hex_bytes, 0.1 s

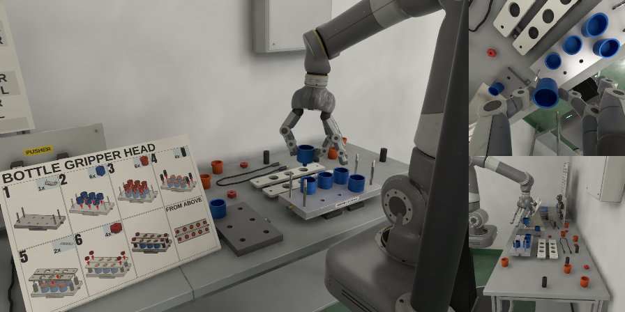R 186 333 900, -11 99 -6, 96 9 -28, 38, tips 0 -33 175, 30 99 175, 0 29 178, -30 99 175. Base. Camera 524, -1 36 93, 100 4 0

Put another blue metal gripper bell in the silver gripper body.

8748D1831800800800D79800800800800800800800800800800800800800800800
